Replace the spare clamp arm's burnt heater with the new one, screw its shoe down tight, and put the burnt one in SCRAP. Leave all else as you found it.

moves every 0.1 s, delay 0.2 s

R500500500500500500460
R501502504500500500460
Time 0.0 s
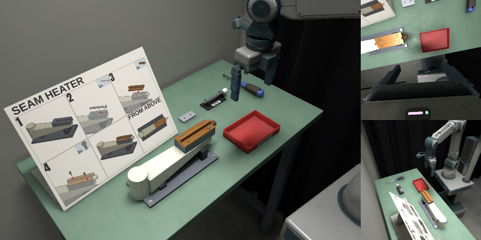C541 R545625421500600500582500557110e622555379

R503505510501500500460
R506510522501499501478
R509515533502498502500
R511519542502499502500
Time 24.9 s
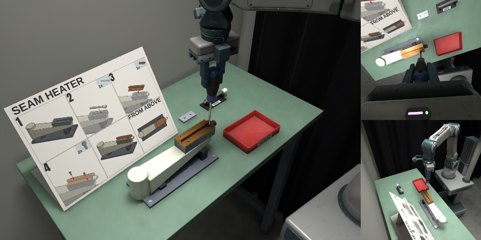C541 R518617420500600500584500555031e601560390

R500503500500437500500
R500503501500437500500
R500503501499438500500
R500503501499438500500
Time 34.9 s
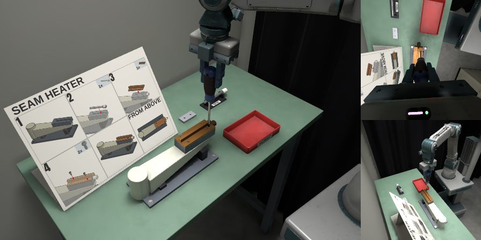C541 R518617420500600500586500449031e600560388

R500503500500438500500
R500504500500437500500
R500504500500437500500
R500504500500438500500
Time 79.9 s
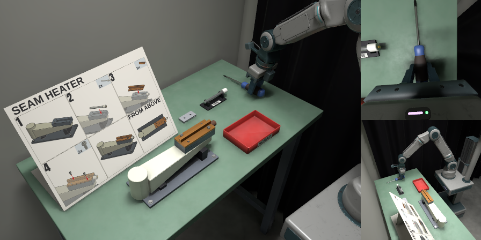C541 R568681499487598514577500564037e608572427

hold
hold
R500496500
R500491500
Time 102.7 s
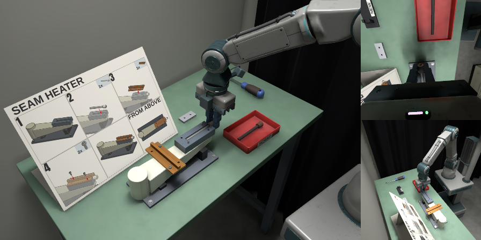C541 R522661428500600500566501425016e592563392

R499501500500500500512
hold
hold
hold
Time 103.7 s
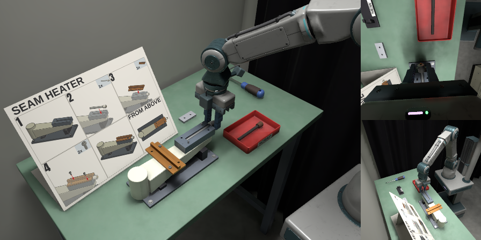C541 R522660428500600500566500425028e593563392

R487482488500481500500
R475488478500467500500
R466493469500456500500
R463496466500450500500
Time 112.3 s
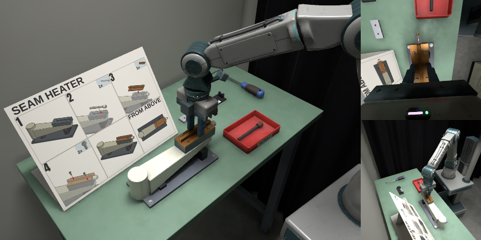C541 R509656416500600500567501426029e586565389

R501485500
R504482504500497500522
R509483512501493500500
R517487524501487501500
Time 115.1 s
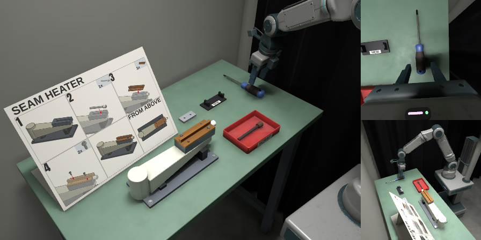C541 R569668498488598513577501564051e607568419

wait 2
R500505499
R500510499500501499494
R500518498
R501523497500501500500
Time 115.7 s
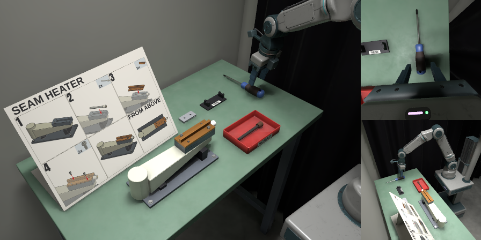C541 R569669497488598513577501564051e607568419

R501524498500502500500
R501521500
R500515500
R500508499
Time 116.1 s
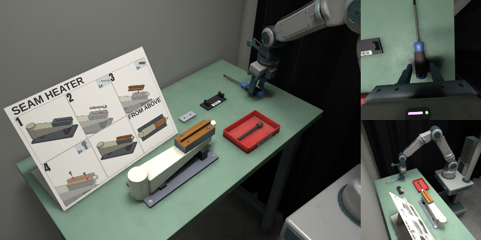C541 R569678497489599513578500562045e605570422

R500503499
hold
hold
R500500500500500500460
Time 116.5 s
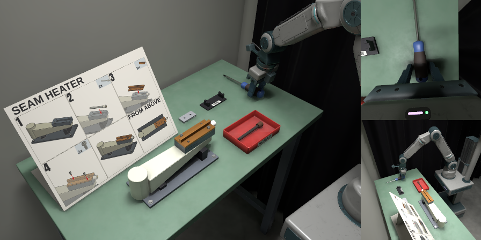C541 R569681497489599513578500562045e604571424

R500500500500500500460
R500500500500500500467
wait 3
R500496500500500500504
R500490500500499500500
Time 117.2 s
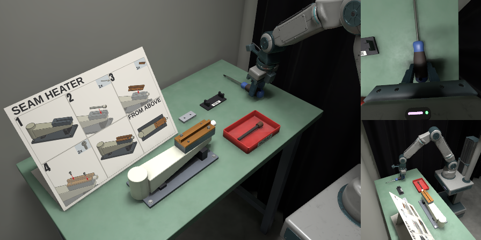C541 R569681497489599513578500562032e604571424

R499480500498497499500
R499472499496494497500
R499467498494491494500
R500466497492488491500
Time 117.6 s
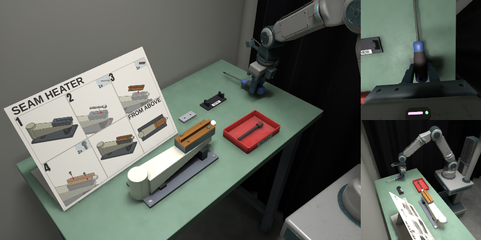C541 R569676496490599511576500565032e605570423

R500467497490484488500
R501467497489482486500
R501468497489480484500
R501469496490478482500
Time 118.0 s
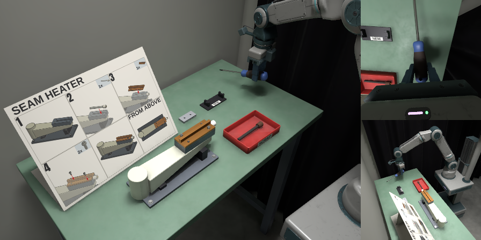C541 R569661495504600498562499579032e604570423

R501470496491477479500
R501470495492476478500
R501473495493476477500
R501475496495477477500
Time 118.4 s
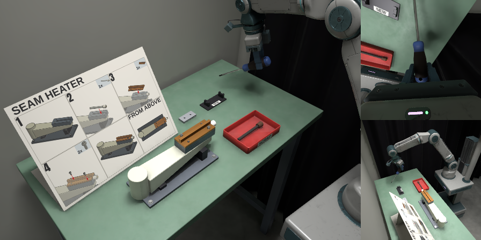C541 R569648494533594490534499594032e597575426

R500477497498477477500
R500478497500476477500
R500481498502476477500
R500483498504476477500
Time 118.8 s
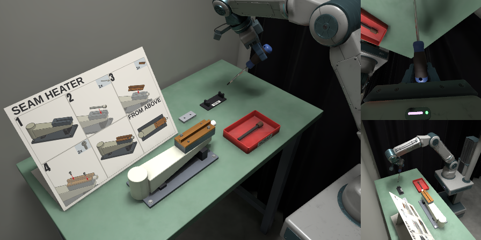C541 R569637492564577501499499600032e589578425

R499487498506477478500
R499490498507478479500
R499495498509478481500
R499498498510478482500e503490483
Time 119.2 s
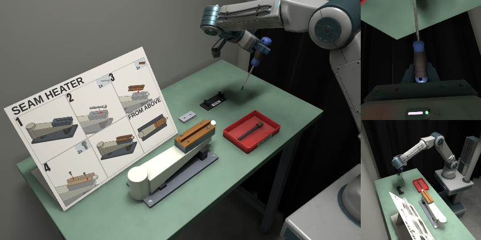C541 R569631491580552531465499594032e584575417

R498502498511479483500
R496507499511481485500
R497514499509484488500
R498518499507488491500
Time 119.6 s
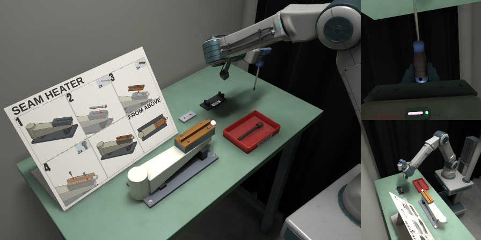C541 R568631491575524561437499578032e585572409

R500520500504493495500
R500519499502496497500
R500514499
R500509500500500500500
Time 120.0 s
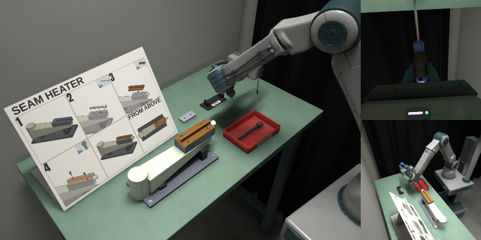C541 R567638490567509574426500567032e581573408

R500505501497500503500
R500505501493500507500
R500506500487500512500
R500507500483500515500
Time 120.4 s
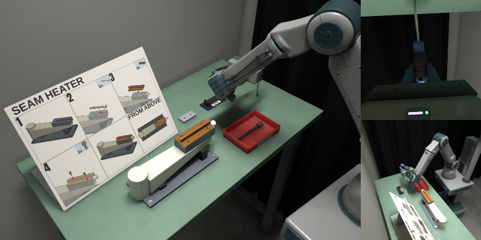C541 R568641490566511575425500566032e580574409

R501507500481500516500
R501507500480500516500
R499507500480500517500
R498508500480500518504
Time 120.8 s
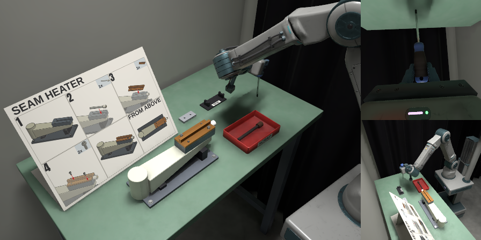C541 R568642490561539569425500566032e589569407

R498508499479500519500
R498507499479500519500
R498507498479500519500
R497507498480500518500
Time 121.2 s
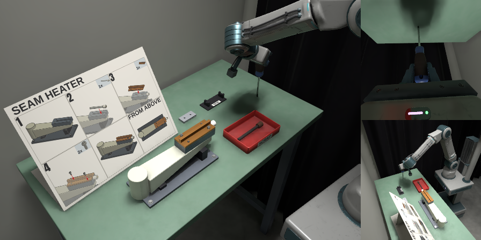C541 R568643490549569554426501567031e598565406

R497507498480500518500
R496507497479499519500
R496507498479499519500
R496507498480500517500
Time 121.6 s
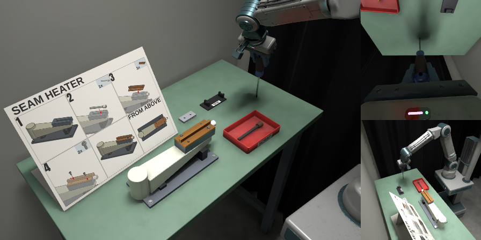C541 R567644490530589533426500567031e605563408

R496507497484500514500
R497507497489500510500
hold
R498506499496500503500
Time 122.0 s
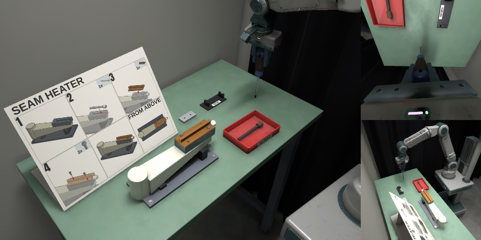C541 R567644489512598513425500567032e609564412

hold
hold
hold
hold
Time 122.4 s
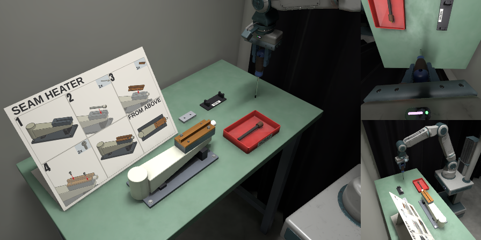C541 R567644489510599510425500567031e610564413

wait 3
R497506498
R496507497
R495507495
R494507494
R494507494
R495507495
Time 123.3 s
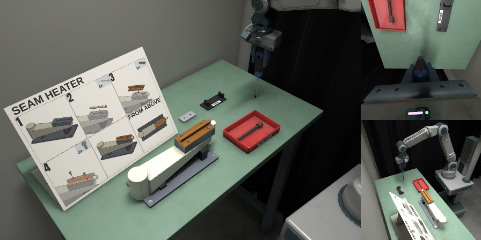C541 R566644488510599511426500567032e610564413

R496507496
R497504498497499502500
R498496499497497502500
R499485498497495502500
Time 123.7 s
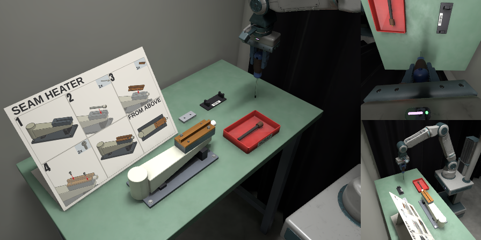C541 R564644487510599511425500567031e610564412

R498471495498492501500
R493464490499488500500
R485466480498484499500
R480469471498481499500
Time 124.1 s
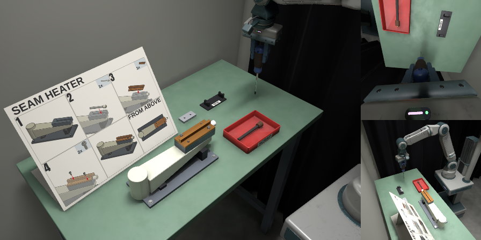C541 R564636485507599508419501559031e611563411

R477472466498480499500
R476474465497479500500
R476475464497479500500
R476474463497478500500
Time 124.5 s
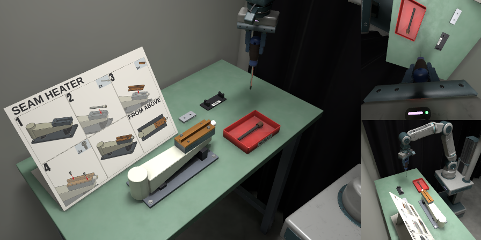C541 R555623473506600507406504535031e612561405

R476474462497478500500
R474477462497478500500
R473484459498477500500
R471492457498475501500
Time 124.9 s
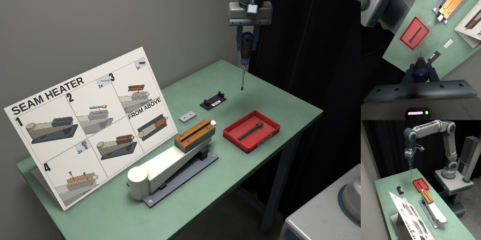C541 R545613457505600504400505503031e611559400

R471497456497475501500
R472500457497475501500
R473502458498475501500
R474503459498476501500
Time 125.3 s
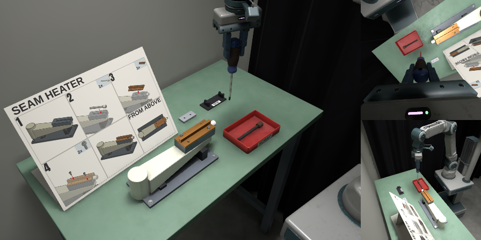C541 R532609439503600502406503467031e609559396

R477505464498479501500
R482506471499483501500
R489506481499489501500
R494505491499494500500
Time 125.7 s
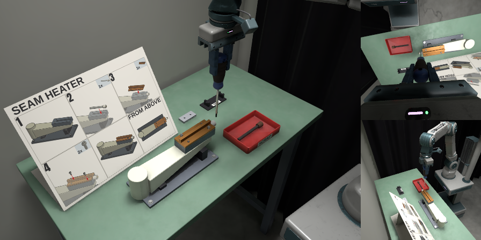C541 R522611422501600501422501438031e606559395

R498503497
hold
hold
hold
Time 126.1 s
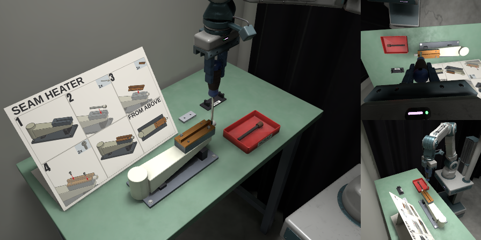C541 R519613418501600500427500432031e604560396

R500500501
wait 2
R497504503500500501490
R495508504
R496509504
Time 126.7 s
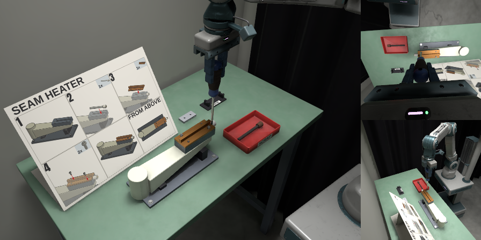C541 R519613419501600500427500432031e604560396

R498506502
R500505500
R500505500500504500500
R500504500500524500500
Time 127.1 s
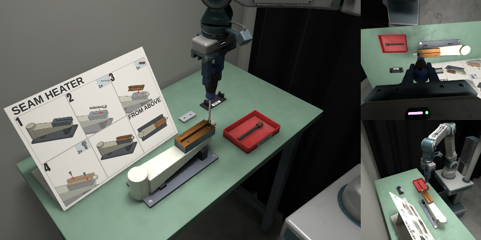C541 R518616420500600500427500432031e603560397

R500504501500546499500
R500504501500557499500
R500504501500559499500
R500504500500560500500
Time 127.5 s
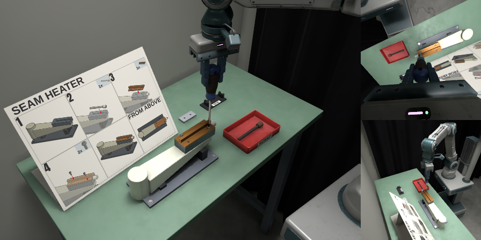C541 R518617420500600500405500470031e603560396

R500504500500560499500
R500504500500560499500
R500504500500559499500
R500504500500559500500
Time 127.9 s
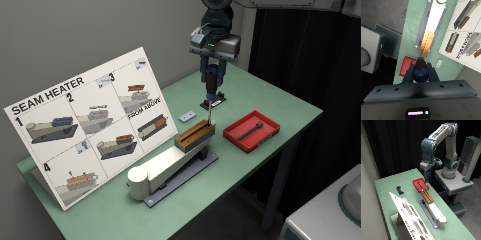C541 R518617420500600500415500553031e603560394

R500504500500560500500
R500504500500560500500
R500504500500560500500
R500504500499560500500
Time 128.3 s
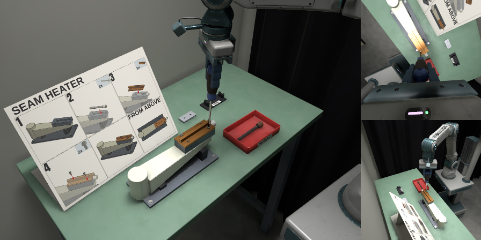C541 R518617420499600500485500599031e602560392

R500504500499560500500
R499504500500559500500
R499504500500559499500
R499504500499560500500
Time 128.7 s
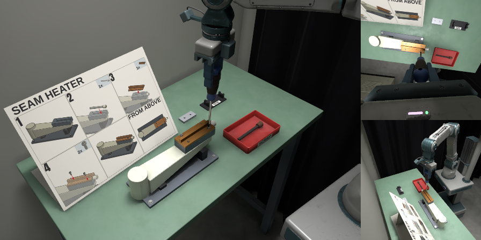C541 R519617420499600500566501575031e602559391

R499504500500560500500
R499504500500560500500
R499504500500560500500
R499504500500560501500
